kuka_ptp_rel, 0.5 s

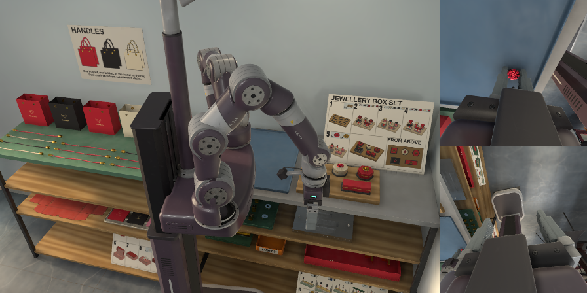R joints -15 -2 32 118 0 33 15, 328 -117 251, 0 0 -100, 0 -100 0, 94. L joints 116 34 55 115 0 -23 -124, -15 345 21, 0 0 -100, -15 -99 0, 25. Torso joints 782. Base. Camera 245 -1033 1122, -15 81 -57, 99 15 -6

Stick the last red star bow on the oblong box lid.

L: PTP_REL {A1 -0.15, A2 -7.90, A3 -2.73, A4 7.36, A5 0.04, A6 3.26, A7 0.11}
L: GRIP(22.4)
